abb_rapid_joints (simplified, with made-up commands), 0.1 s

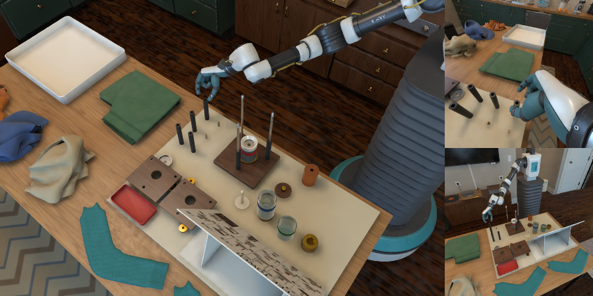R joints 23 45 60 10 -54 89, 497 -699 152, 50 1 -87, 1 -100 0, 23, tips 15 20 124, 15 74 126, 6 43 74, -10 40 66, -21 39 60. Torso joints 417. Base. Camera 1173 -17 1199, -42 -38 -83, -63 77 -3
MoveAbsJ [22.8,45.2,60.1,10.0,-54.3,89.3], v10, fine, tool0;
g_MoveTo 23.0;
Set_thumb [14.8,20.5,124.1];
Set_index [15.1,73.5,125.6];
Set_middle [6.3,43.5,74.0];
Set_ring [-9.7,40.2,66.3];
Set_little [-21.4,39.0,59.6];
Set_torso [416.9];
Set_base [0.0,0.0,0.0];

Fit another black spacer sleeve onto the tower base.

MoveAbsJ [22.5,44.7,59.1,9.4,-53.0,89.6], v40, fine, tool0;
g_MoveTo 23.1;
Set_thumb [15.0,20.6,124.1];
Set_index [15.0,73.6,125.6];
Set_middle [6.2,43.5,73.9];
Set_ring [-9.7,40.1,65.6];
Set_little [-21.4,38.9,59.5];
Set_base [0.0,-0.1,0.0];
